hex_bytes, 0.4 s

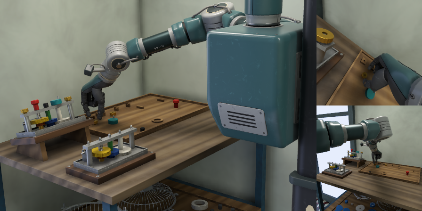R -219 477 1608, 0 100 0, -76 0 65, 20, tips 15 22 124, 16 71 125, 6 43 75, -10 40 66, -21 39 60. Camera 518, -1 27 96, 100 3 0

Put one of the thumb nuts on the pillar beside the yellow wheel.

8037F9880800800800CAD800800800800800800800800800800800800800800800
